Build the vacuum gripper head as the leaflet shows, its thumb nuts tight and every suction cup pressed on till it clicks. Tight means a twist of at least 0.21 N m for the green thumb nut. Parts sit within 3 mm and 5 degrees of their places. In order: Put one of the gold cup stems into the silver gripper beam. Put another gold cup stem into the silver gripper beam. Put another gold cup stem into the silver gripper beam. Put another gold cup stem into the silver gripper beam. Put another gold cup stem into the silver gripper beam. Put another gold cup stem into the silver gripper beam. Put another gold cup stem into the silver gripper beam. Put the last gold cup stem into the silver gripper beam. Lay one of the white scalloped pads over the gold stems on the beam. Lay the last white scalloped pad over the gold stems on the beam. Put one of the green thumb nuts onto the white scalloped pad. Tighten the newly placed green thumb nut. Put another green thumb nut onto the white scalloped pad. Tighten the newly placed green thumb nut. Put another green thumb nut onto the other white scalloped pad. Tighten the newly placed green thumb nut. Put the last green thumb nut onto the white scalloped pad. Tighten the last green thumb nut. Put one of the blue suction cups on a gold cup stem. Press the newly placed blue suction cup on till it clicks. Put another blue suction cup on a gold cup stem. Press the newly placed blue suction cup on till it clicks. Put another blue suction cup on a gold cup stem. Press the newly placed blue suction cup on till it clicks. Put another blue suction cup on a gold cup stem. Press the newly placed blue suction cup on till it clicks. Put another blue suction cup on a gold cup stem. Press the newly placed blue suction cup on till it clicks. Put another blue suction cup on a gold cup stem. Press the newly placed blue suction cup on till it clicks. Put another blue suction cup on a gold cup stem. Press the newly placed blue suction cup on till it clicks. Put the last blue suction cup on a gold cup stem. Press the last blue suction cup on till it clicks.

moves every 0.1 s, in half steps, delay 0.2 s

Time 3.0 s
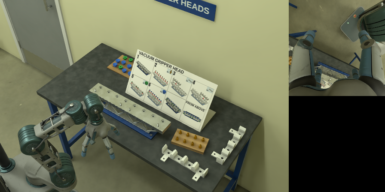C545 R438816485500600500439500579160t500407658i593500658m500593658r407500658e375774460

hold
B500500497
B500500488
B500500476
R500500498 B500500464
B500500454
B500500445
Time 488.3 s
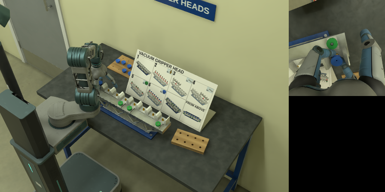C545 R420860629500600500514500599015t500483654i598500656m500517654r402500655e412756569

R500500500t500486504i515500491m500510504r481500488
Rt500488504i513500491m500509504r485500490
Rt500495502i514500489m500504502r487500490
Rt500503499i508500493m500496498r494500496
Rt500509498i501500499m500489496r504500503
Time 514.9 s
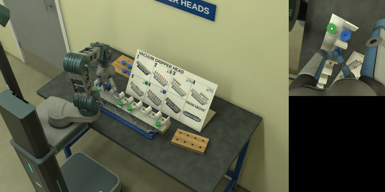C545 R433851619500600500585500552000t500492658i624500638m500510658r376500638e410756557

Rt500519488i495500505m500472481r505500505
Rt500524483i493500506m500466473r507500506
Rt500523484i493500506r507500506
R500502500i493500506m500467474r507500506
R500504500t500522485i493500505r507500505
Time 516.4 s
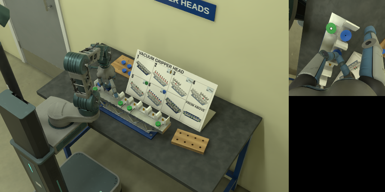C545 R433853619501600500585499552000t500495656i608500651m500507657r398500654e411756558

R500524500i492500504
hold
Ri498500501
Ri497500501
hold
hold
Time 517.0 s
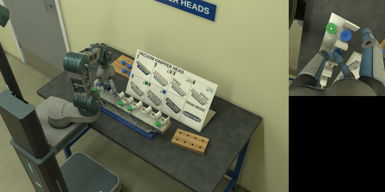C545 R433853619501600501585499552000t500495656i599500655m500507657r403500656e411756558

R500508500
R500494500
R500478500
R500466500
R499464506
R497466514500494500500
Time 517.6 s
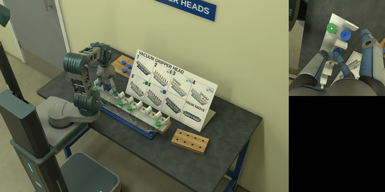C545 R433850619501600500585500552000t500495656i598500656m500507657r403500656e410757557

R494466529500484500500
R496468544500476500500
R497474558500470502500
R501482567500464500500m500468475r499500500
R508496577500462500500t500515490i507500497m500475483r493500496
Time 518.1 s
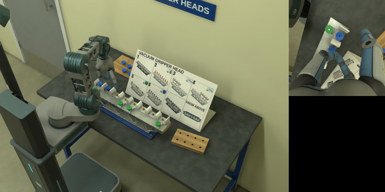C545 R432841626500600500578500563000t500495656i598500656m500507657r403500656e411756559

R515508582500464500500t500502497i518500490m500492494r485500491
R518518585500464500500t500490501i520500487m500507500r475500483
R520520585500464498500t500492501i516500489m500506500r481500487
R520520585500464498500t500488501i511500491m500511501r486500490
R522520586502464498500t500493501i508500493m500507501
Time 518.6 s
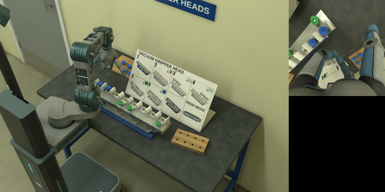C545 R435841647499600499553501585000t500490656i614500646m500510656r385500645e415757578

R522520586502462498500t500492500m500509500
R523520584502462498500t500495500m500506500
R522520586502464498500t500493500m500507500
R522520586500464500500m500506500
R523522584500464500500t500492500m500508500
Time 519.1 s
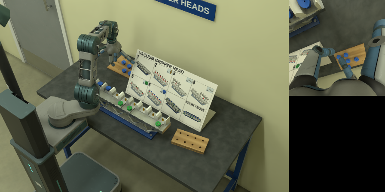C545 R441847669500600499521501598024t500478657i624500638m500521657r376500638e419762601

R525526582502464498500
R529534573502470498500
R532542565502476498500e520552563
R538554558
R543562549502496498500
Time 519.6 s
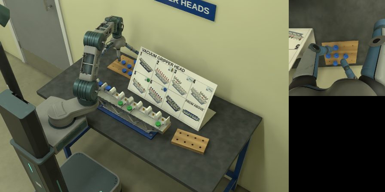C545 R448854690500600499491501600041t500470657i624500638m500530657r376500638e424772622

R545564539
R543564533
R532558523
R520550514
R509542506
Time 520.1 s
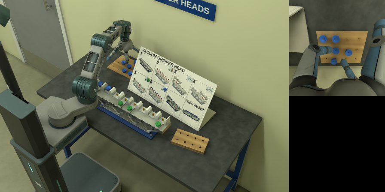C545 R458870701500600499487501599042t500469657i624500638m500530657r376500638e430787636

R502536500
R500524500
hold
R500500500
hold
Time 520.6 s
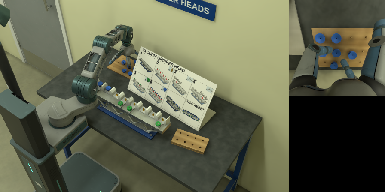C545 R460879702500600500487500599042t500469657i624500638m500530657r376500638e431792640

hold
hold
R504510503
R505518505
R503524505
R502524502
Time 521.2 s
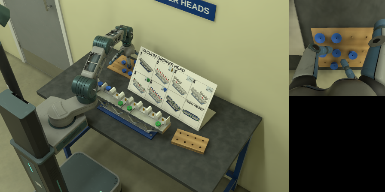C545 R461880703500600500487500599042t500469657i624500638m500530657r376500638e432793640

R502524500
R502522500
R500514500
hold
hold
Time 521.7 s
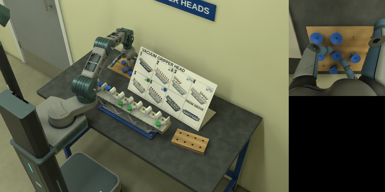C545 R461886703500600500487500599042t500469657i624500638m500530657r376500638e432796642

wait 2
R500500498t500505500m500496500
hold
Rt500505500m500496500
Rt500505500m500496500
Rt500505500m500496500
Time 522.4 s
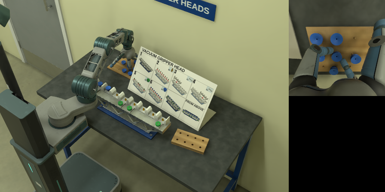C545 R461886703500600500487500599034t500474657i624500638m500527657r376500638e432796642

Rt500505500m500496500
Rt500502500m500499500
Rt500506497i498500502m500490496r501500501
Rt500513493i496500504m500479489r504500504
Rt500519489i493500506m500470483r507500506
Rt500517490i493500505r508500506
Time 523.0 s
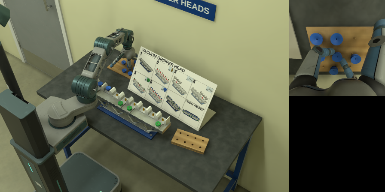C545 R461886703500600500487500599027t500478658i624500638m500524658r376500638e432796642

Rt500517491i493500505r507500506
Ri493500505r507500505
Ri493500505r507500505
Ri493500505m500471483r507500505
Ri493500505r507500505
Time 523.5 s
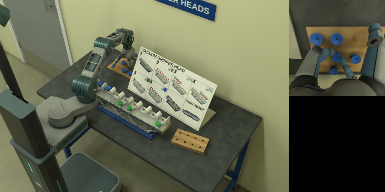C545 R461886703500600500487500599023t500480656i614500646m500523657r385500646e432796642

Ri493500504r507500504
Ri493500504r503500502
Ri493500504
R500498500i493500504r502500501
R500486500r501500500
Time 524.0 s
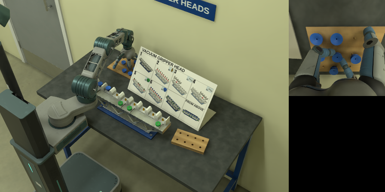C545 R461886703500600500487500599023t500480656i604500652m500523657r395500653e432796642

R500474500
R500468500t500516492r501500501
R500468500r504500502
R498466498r503500501
R493466495r499500499
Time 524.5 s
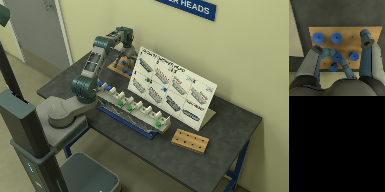C545 R461882703500600500487500599023t500480656i598500656m500523657r396500653e432794641

R483464491500502500500r501500500
R472462484r503500501
R454454473500504502500e481458464
R438446464498506502500e473448452
R429440454498508500500e468442445
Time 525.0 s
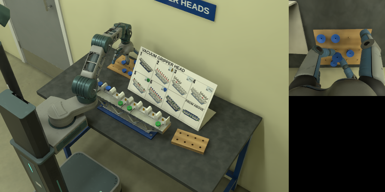C545 R458872701501600500488500599023t500480656i597500656m500523657r399500654e430787637

R428438449500508500500e465438438
R429442444500510502500
R434444438498510502500
R440446431498512502500
R443448424498512502500
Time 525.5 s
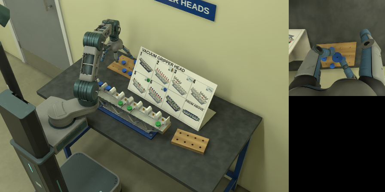C545 R440858689501600501495499600023t500480656i597500656m500523657r402500655e421773622

R451452417498514502500
R456456414498514502500
R467460408500514502500
R478464402500512502500
R495470397498512502500
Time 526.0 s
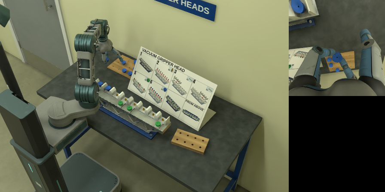C545 R426845669501600500507499600023t500480656i597500656m500523657r402500655e415761600

R510476398498512502500
R522482398498512502500m500470482r501500501
R528484397498510502500
R535488401498510502500
R543494404498510502500
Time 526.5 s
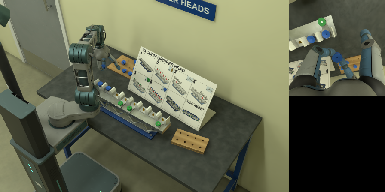C545 R426837643501600501518499598023t500480656i597500656m500522657r402500655e413756573

R554500409498510500500
R559504414498508500500
R555510425498508500500
R546516442498506500500
R532528461
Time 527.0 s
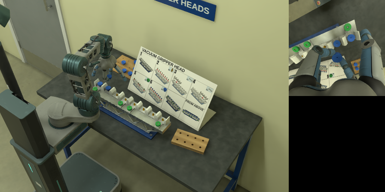C545 R438836619500600501526499597023t500480656i597500656m500522657r403500656e409757554

R521540478
R511546488
R505546493
R503540494
R500532498
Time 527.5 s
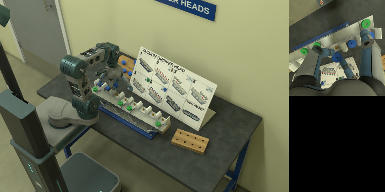C545 R446845609500600500528500596023t500480656i597500656m500522657r403500656e408757552

R500528500
R500526500
R500516500
hold
R500500500
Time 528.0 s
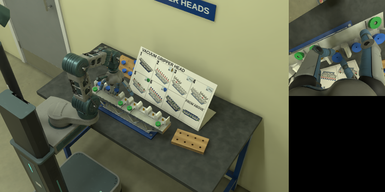C545 R446853608500600500529500596023t500480656i597500656m500522657r403500656e410756555

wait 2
R502502502t500518491m500467478
R501504504t500519490m500466477
R501506504
R502506502
hold
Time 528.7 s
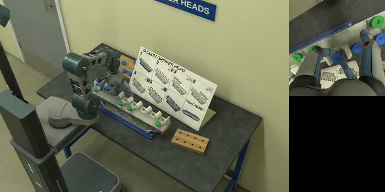C545 R446855609500600500529500596023t500480656i597500656m500522656r403500656e410756556

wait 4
R498500500
R498502500
R498504500
R500504500
R500504500
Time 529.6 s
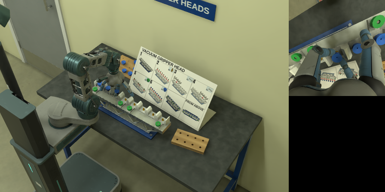C545 R446856609500600500529500596023t500480656i597500656m500522656r403500656e411756556

R500504500
R500504500
hold
hold
hold
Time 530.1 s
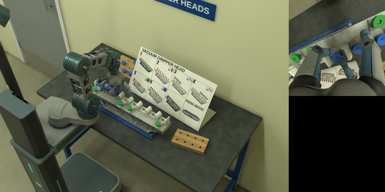C545 R446856609500600500529500596023t500480656i597500656m500521656r403500656e411756556

hold
R500506500
R500508500
R500508500
R500510498
hold
R500510498
hold
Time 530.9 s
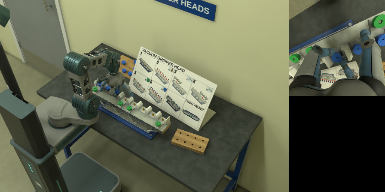C545 R446857609501600500529500596022t500480656i597500656m500521655r403500656e411756557

Rm500468480
hold
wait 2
R498504498
R498500500t500515493m500475486e507500495
R500500500t500505498m500491496
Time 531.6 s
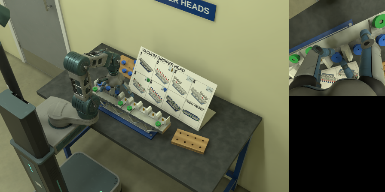C545 R446858609500600500529500596022t500479656i597500656m500521655r403500656e411756557

R500498500t500499500m500501500
R500494502t500497500m500503500
R500490502m500503500
R500484500t500498499
R500478500
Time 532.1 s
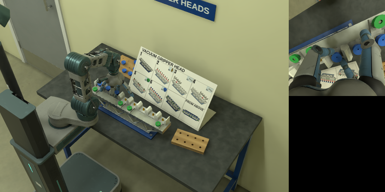C545 R446857609500600500529500596028t500477657i597500656m500524656r403500656e412756556

R502478500
R500478500t500502501i527500482m500498501r473500482
R500484500
R500490500
R500496500t500504501m500497501
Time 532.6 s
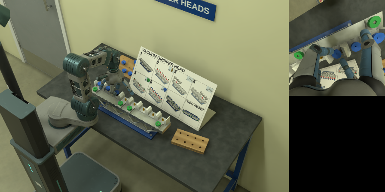C545 R446852609500600500529500596031t500475656i602500654m500525656r398500654e411756554

R500498500t500504500m500496500
Rt500504498m500495498
Rt500510495i497500502m500484493r503500502
Rt500504500i500500499m500496500r500500499
R500502500t500501502i501500499r499500499
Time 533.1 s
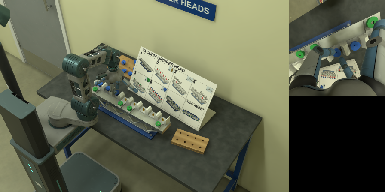C545 R446850609500600500529500596021t500481657i624500638m500520657r376500638e410756554

Rt500499503m500503504
Rt500503501m500499502
Rt500505500m500497501
Rt500505500m500495500
Rt500505500m500495500
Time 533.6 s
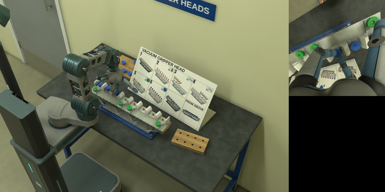C545 R446851609500600500529500596012t500485657i624500638m500516657r376500638e410756554

Rt500505500m500495500
Rt500504500m500495500
Rt500504498i499500501m500494497r501500501
Rt500513492i495500504m500481488r505500504
Rt500521486i493500506m500469478r507500506
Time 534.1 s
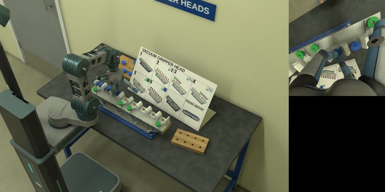C545 R446851609500600500529500596000t500492658i624500638m500509658r376500638e410756554

Rt500523484i493500506m500466474r507500506
Rt500522485i493500505r507500505
Ri493500505r507500505
R500502500i493500505r507500505
R500504500i493500505r507500505
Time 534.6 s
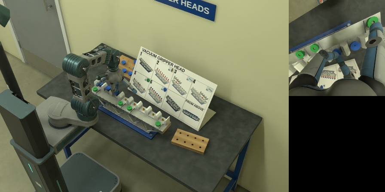C545 R446851609500600500529500596000t500495656i617500644m500507657r383500644e410756554

R500506500i493500505r507500505
R500508500i493500504r507500504
R500508500i493500504r507500504
R500508500i494500503r506500503
R500508500i494500503r506500503
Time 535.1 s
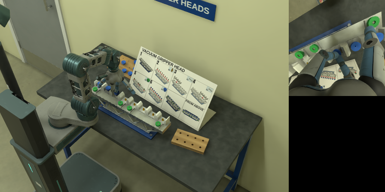C545 R446852609500600500529500596000t500495656i607500651m500507657r393500651e411756554

R500512498i495500502r505500502
R500514498i496500502r504500502
R500516498
R500520498
R500522498
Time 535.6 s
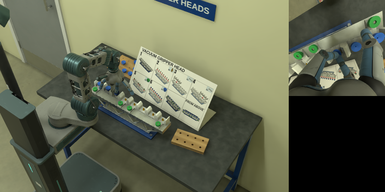C545 R446853609501600500528500596000t500495656i599500655m500507657r401500655e411756554

hold
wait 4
R500506498
R500492498
R500476498
R498464500
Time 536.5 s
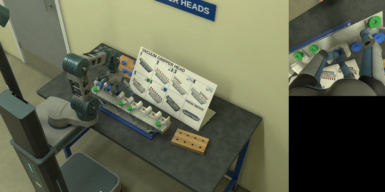C545 R446853609501600500529500596000t500495656i597500656m500507657r403500656e411756554

R495462503
R490462508
R475458522
R460456537m500468475
R447462555t500515490i507500496m500476483r493500496
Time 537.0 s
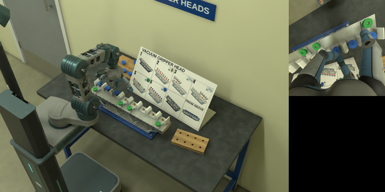C545 R445844609500600500529500596000t500495656i597500656m500507657r403500656e409756551

R440472568t500502497i517500490m500493494r483500490
R438486580500502502500t500487501i520500488m500511500r480500487
R441498586t500492501i515500490m500507501
R450508592t500485502i513500490m500515502r488500491
R459512598t500493501i508500493m500508501
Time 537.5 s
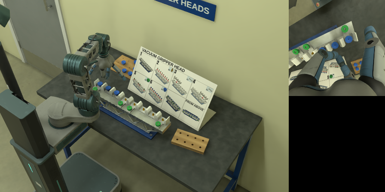C545 R432836624501600500529500596000t500492656i611500649m500508656r390500649e410757557

R466516601502500500500t500490500m500511500r495500496
R472518601t500496500m500505500r497500497
R479522600t500491500m500510500
R489526600m500507500
R503534598
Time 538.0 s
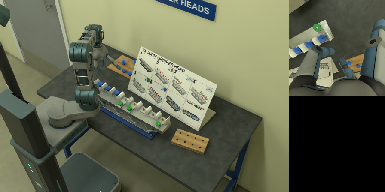C545 R421839650500600499530501595028t500476657i623500639m500523657r378500639e413757581

R518542595
R536548588
R547552582502502498500e521540583
R557554576
R560554567
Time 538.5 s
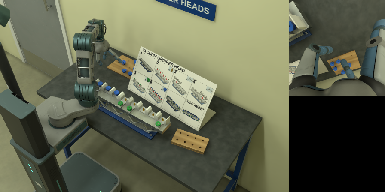C545 R423848675500600499530501595042t500469658i624500638m500530657r376500638e414762607

R565554553
R572556536
R578556519
R576554507
R561550500
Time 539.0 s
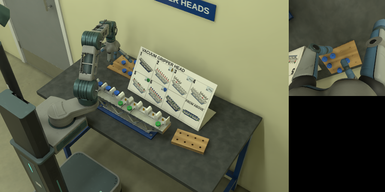C545 R438863691500600499530501595042t500469658i624500638m500530657r376500638e421774626

R545544499
R525540499
R508538500
R502524498
hold
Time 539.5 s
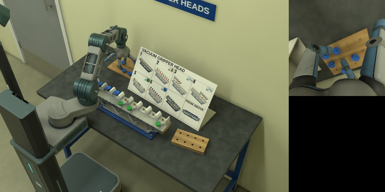C545 R452875692500600500531500595042t500469658i624500638m500530657r376500638e428782630

hold
hold
hold
R500510500
R502522500
R502526500
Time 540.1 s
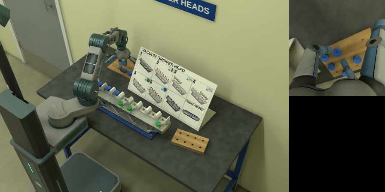C545 R452878692500600500531500595042t500469658i624500638m500530657r376500638e428783631

R502524500
R500522500
R500522500
R500514500
hold
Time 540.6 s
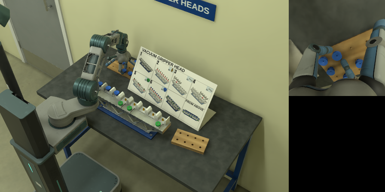C545 R452885692500600500531500595042t500469658i624500638m500530657r376500638e429785633

hold
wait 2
Rt500505500m500496500
R502500500
Rt500505500m500496500
Rt500505500m500496500
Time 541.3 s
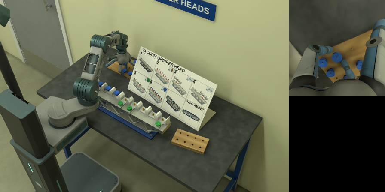C545 R452886692500600500531500595041t500470658i624500638m500530657r376500638e429786633

Rt500505500m500496500
Rt500505500m500496500
Rt500505500m500495500
Rt500504498m500494497r500500501
Rt500511494i497500502m500483491r502500502
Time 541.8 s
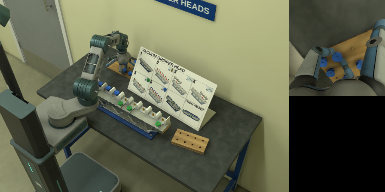C545 R453886692500600500531500595028t500478658i624500638m500525658r376500638e429786633

Rt500518489i494500505m500473484r506500505
Rt500519489i493500506m500471483r507500506
Rt500518490i493500505r507500505
Rt500517491i493500505r507500505
Ri493500505r507500505
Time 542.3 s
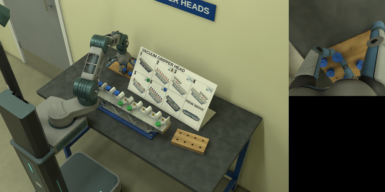C545 R453886692500600500531500595023t500481656i619500642m500523657r381500642e429786633

Ri493500505r507500505
Ri493500505r507500505
Ri493500504r507500504
Ri493500504r507500504
Ri493500504r508500504
